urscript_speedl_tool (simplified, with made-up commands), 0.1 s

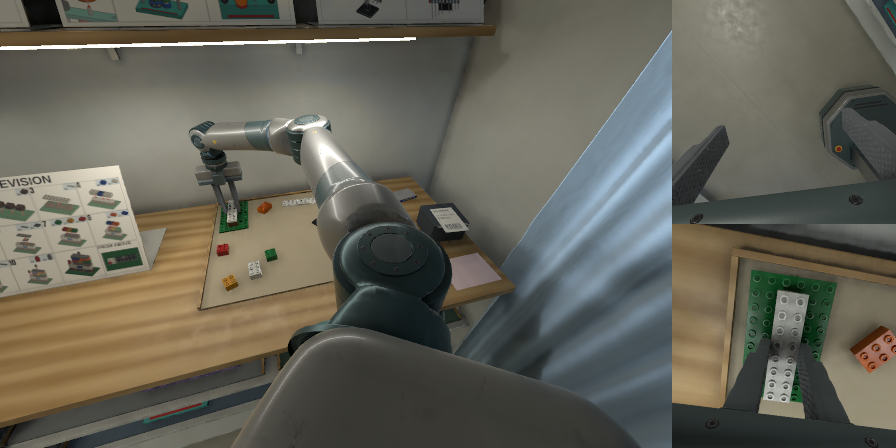R -370 533 692, 0 100 0, 96 0 28, 31. L -569 156 -417, 0 100 0, 30 0 95, 128. Base. Head -72 41. Camera 579, 0 66 75, 100 0 0

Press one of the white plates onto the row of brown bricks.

right: speedl(in_tool([0.000, 0.000, 0.000, 0.00, 0.00, 0.00]), a=5)
right: rq_move(255)
left: speedl(in_tool([0.000, 0.000, 0.000, 0.00, 0.00, 0.00]), a=5)
left: rq_move(0)
set_base([0.000, 0.000, 0.00])
set_head([0.00, 0.00])
